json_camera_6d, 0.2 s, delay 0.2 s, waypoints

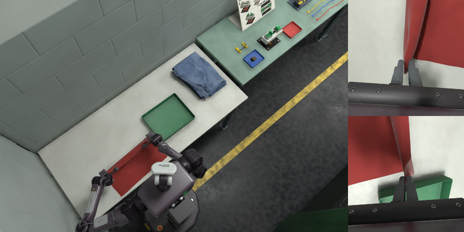R -175 173 2185, -26 6 96, -61 -78 -12, 2. L -489 425 2086, -27 6 96, 60 79 12, 10. Base. Camera 2206, 1 -36 -93
{"right": {"position": [-0.175, 0.173, 2.185], "rotation": [-0.747, 0.618, -0.244, -0.610, -0.784, -0.119], "gripper": 0.002}, "left": {"position": [-0.489, 0.425, 2.086], "rotation": [0.753, -0.611, 0.245, 0.601, 0.790, 0.122], "gripper": 0.010}, "base": [0.000, 0.000, 0.000]}

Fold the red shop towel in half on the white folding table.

{"right": {"position": [-0.142, 0.213, 2.190], "rotation": [-0.747, 0.617, -0.247, -0.564, -0.785, -0.256], "gripper": 0.005}, "left": {"position": [-0.455, 0.463, 2.090], "rotation": [0.752, -0.612, 0.244, 0.580, 0.791, 0.197], "gripper": 0.005}, "base": [0.000, 0.001, 0.000]}
